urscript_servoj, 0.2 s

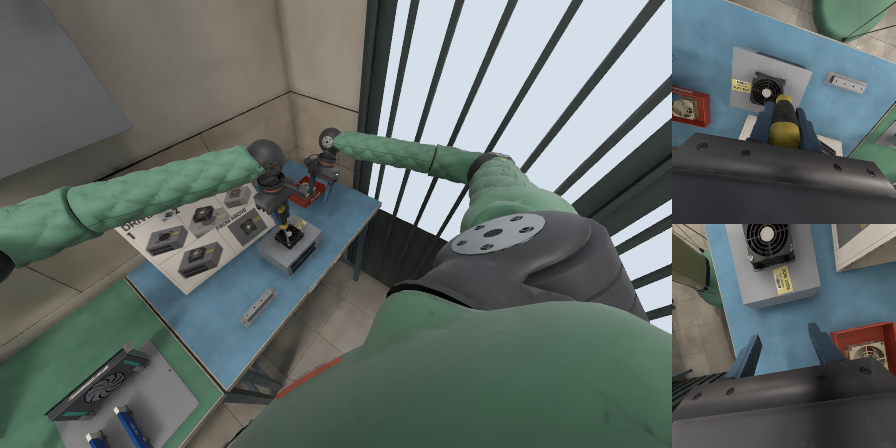R joints 38 64 -46 104 93 -82 -76, 679 -401 164, -11 41 -91, 96 28 1, 66. L joints 81 10 -92 108 79 -89 -63, 583 -204 255, 1 0 -100, -33 94 -1, 29. Torso joints 877. Base. Head -38 50. Camera 125 -54 772, 50 -39 -77, -62 -79 0
servoj([0.6591, 1.1171, -0.8108, 1.8213, 1.6179, -1.4354, -1.3318]) # right
rq_move(102) # right
servoj([1.4120, 0.1779, -1.6044, 1.8816, 1.3863, -1.5545, -1.0930]) # left
rq_move(188) # left
set_torso([0.877])
set_base([0.000, 0.000, 0.0000])
set_head([-0.6641, 0.8716])

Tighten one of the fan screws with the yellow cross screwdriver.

servoj([1.4239, 0.1803, -1.6190, 1.8783, 1.4035, -1.5408, -1.4255]) # left
rq_move(255) # left
set_base([0.000, 0.000, -0.0002])
